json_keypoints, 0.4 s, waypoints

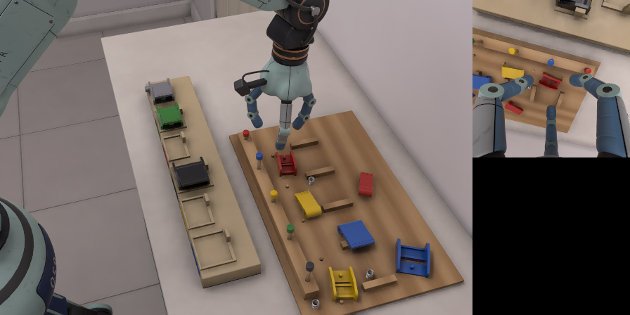R 512 101 111, -8 -9 -99, 21 97 -10, 66, tips 0 -40 146, 36 21 146, -35 21 146. Base. Camera 273 -580 794, 16 67 -73, 97 -23 0
{"arm": {"points": [522.4, 111.0, 230.6, 503.1, 58.9, 115.9, 521.5, 142.2, 107.0], "thumb": [0.0, -40.3, 146.2], "index": [35.8, 20.6, 146.3], "middle": [-35.4, 20.6, 146.3]}, "base": [0.0, 0.0, 0.000]}

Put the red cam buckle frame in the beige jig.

{"arm": {"points": [543.7, 120.9, 211.5, 549.3, 60.9, 99.2, 529.0, 143.4, 86.9], "index": [35.9, 20.7, 146.3], "middle": [-35.7, 20.6, 146.2]}, "base": [0.0, 0.1, 0.000]}
